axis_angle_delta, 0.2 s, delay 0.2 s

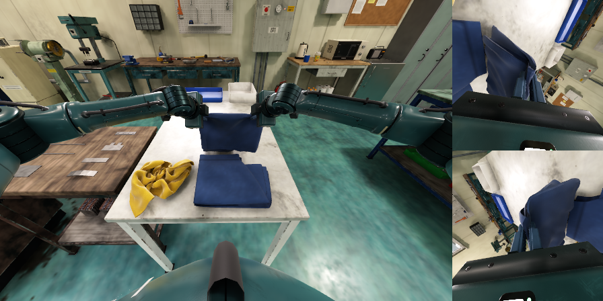R 657 -110 244, 76 23 -61, -62 -2 -78, 8. L 652 87 242, 77 -18 -61, 62 2 78, 9. Base. Head 0 40. Camera 114 0 519, 77 0 -64, 0 -100 0

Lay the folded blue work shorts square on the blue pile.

right position: -3.4 -0.1 -2.1; rotation: 0.04 -1.00 0.00 2.7; gripper: 0.4
left position: -3.4 -0.2 -2.0; rotation: 0.04 -1.00 0.01 2.5; gripper: 0.6
base: 0.0 0.0 0.0
head: 0.1 0.0
